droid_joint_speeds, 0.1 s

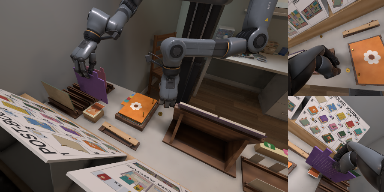R joints 17 34 -36 93 16 -51 36, 614 -191 218, 7 1 -100, 99 16 7, 0, tips 16 39 123, 24 53 124, 6 53 124, -13 42 57. L joints 12 18 -44 94 9 -92 81, 447 96 140, -39 -20 -90, -71 -55 44, 10, tips 17 -33 124, 25 -60 124, 6 -61 125, -14 -61 121. Torso joints 930. Base. Camera 861 274 513, -64 -43 -64, -61 79 8

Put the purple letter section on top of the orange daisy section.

[0.09, -0.28, -0.03, 0.05, -0.06, -0.47, 0.30, 1.00, 0.000, 0.000, 0.000, 0.000, 0.000, 0.000, 0.000, 0.000, 0.000, 0.000, 0.000, 0.000, 0.00, 0.00, 0.00, 0.00, 0.00, 0.00, 0.00, 0.89, 0.000, 0.000, 0.000, 0.000, 0.000, 0.000, 0.000, 0.000, 0.000, 0.000, 0.000, 0.000, -0.001, 0.000, 0.000, 0.00]
